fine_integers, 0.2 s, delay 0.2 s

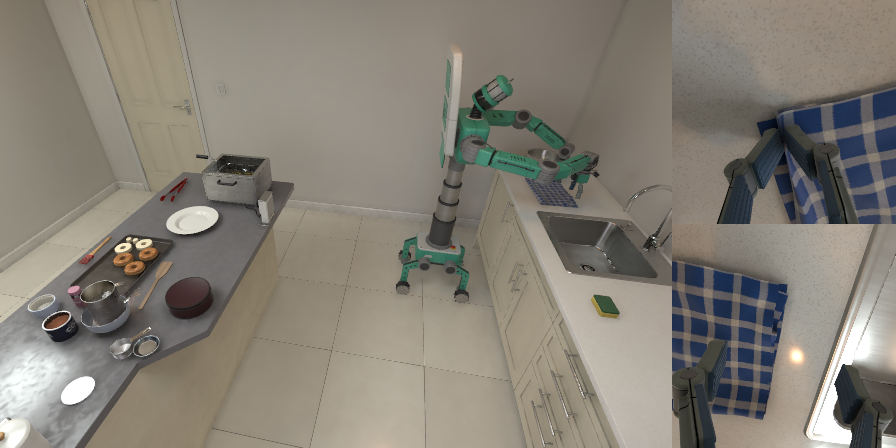R 656 -193 101, 5 0 -100, 0 -100 0, 91. L 688 119 22, 10 0 -99, 0 -100 0, 3. Base. Camera -382 -2172 1107, -15 80 -58, 98 19 1
65581,-19283,10130,-31394,-21,-752,9078,68766,11935,2151,31346,30,1635,319,0,0,0

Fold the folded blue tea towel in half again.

65585,-19288,10128,-31396,-21,-754,9077,68350,12890,2259,31340,29,1635,6,14,1,-1
